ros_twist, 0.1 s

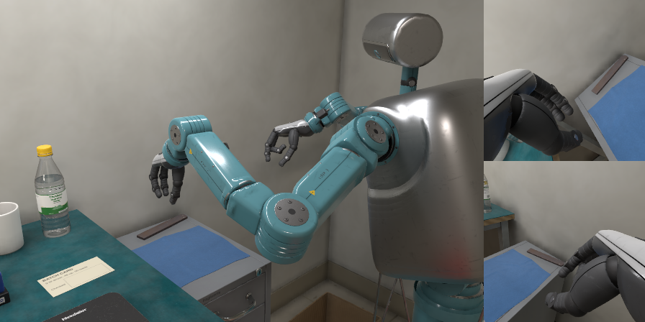R 465 161 233, -4 56 -83, 96 26 13, 16, tips 15 25 124, 15 68 125, 6 43 74. L 474 515 224, 13 0 -99, -99 3 -13, 25, tips 15 -27 124, 21 -66 125, 4 -68 125. Camera -351 1026 631, 70 -64 -32, -67 -74 -1

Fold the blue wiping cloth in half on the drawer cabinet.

right_twist: {linear: {x: 0.003, y: -0.003, z: -0.094}, angular: {x: -0.01, y: 0.03, z: 0.01}}
right_gripper: {position: 0.016}
right_thumb: {thumb_x: 0.000, thumb_y: 0.000, thumb_z: 0.000}
right_index: {index_x: 0.000, index_y: 0.000, index_z: 0.000}
right_middle: {middle_x: 0.000, middle_y: 0.000, middle_z: 0.000}
left_twist: {linear: {x: 0.001, y: 0.000, z: -0.089}, angular: {x: 0.00, y: 0.00, z: 0.00}}
left_gripper: {position: 0.029}
left_thumb: {thumb_x: 0.000, thumb_y: 0.000, thumb_z: 0.000}
left_index: {index_x: 0.000, index_y: 0.000, index_z: 0.000}
left_middle: {middle_x: 0.000, middle_y: 0.000, middle_z: 0.000}
